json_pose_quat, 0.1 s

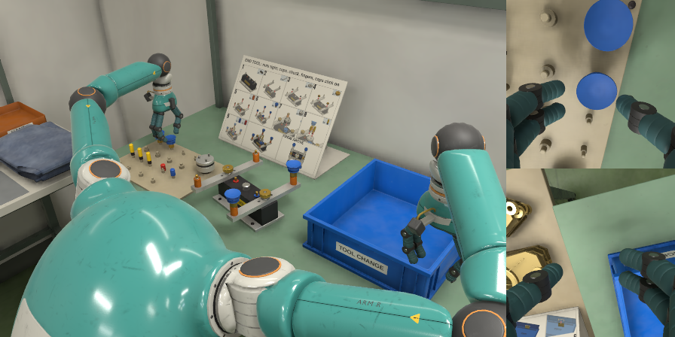R 368 -380 183, 0 0 -100, 15 99 0, 51, tips 0 -34 145, 12 34 147, -12 34 147. L 516 595 64, -1 0 -100, 99 13 -1, 46, tips 0 32 145, 12 -31 146, -12 -31 146. Camera -286 -602 774, 60 61 -52, 69 -72 -4
{"right": {"position": [0.368, -0.380, 0.183], "rotation": [0.001, 0.074, 0.997, -0.002], "gripper": 0.051, "thumb": [0.000, -0.034, 0.145], "index": [0.012, 0.034, 0.147], "middle": [-0.012, 0.034, 0.147]}, "left": {"position": [0.516, 0.595, 0.064], "rotation": [0.003, -0.661, -0.751, 0.005], "gripper": 0.046, "thumb": [0.000, 0.032, 0.145], "index": [0.012, -0.031, 0.146], "middle": [-0.012, -0.031, 0.146]}}

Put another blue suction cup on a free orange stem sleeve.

{"right": {"middle": [-0.012, 0.034, 0.146]}, "left": {"position": [0.517, 0.596, 0.064], "rotation": [0.003, -0.658, -0.753, 0.002], "index": [0.012, -0.032, 0.146], "middle": [-0.012, -0.032, 0.146]}}
